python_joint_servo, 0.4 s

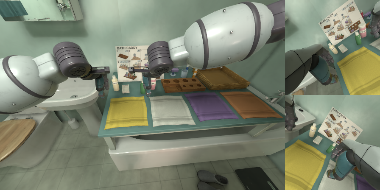R joints -29 141 59 124 63 -65 92, 686 -80 169, 0 0 -100, 100 -1 0, 50, tips 21 23 153, 30 93 155, 6 93 154. L joints 103 52 -64 125 52 -90 64, 690 158 173, 0 0 -100, -100 1 0, 50, tips 22 -23 153, 30 -93 155, 6 -93 154. Torso joints 369. Base. Head -6 41. Camera 240 -8 526, 75 -7 -66, -10 -100 0
right.servo_j([-0.505, 2.452, 1.026, 2.158, 1.098, -1.132, 1.613])
right.gripper.move(0.050)
right.move_thumb(0.021, 0.023, 0.153)
right.move_index(0.030, 0.093, 0.155)
right.move_middle(0.006, 0.093, 0.154)
left.servo_j([1.791, 0.905, -1.117, 2.178, 0.905, -1.577, 1.123])
left.gripper.move(0.050)
left.move_thumb(0.022, -0.023, 0.153)
left.move_index(0.030, -0.093, 0.155)
left.move_middle(0.006, -0.093, 0.154)
torso.move(0.369)
base.move(0.000, 0.000, 0.000)
head.move(-0.099, 0.722)

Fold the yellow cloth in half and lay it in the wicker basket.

right.servo_j([-0.630, 2.478, 1.079, 2.140, 1.009, -1.179, 1.659])
right.move_thumb(0.022, 0.022, 0.153)
right.move_middle(0.006, 0.094, 0.154)
left.servo_j([1.734, 0.913, -1.151, 2.180, 0.840, -1.522, 1.132])
left.gripper.move(0.051)
left.move_thumb(0.022, -0.022, 0.153)
left.move_index(0.030, -0.093, 0.154)
left.move_middle(0.006, -0.094, 0.154)
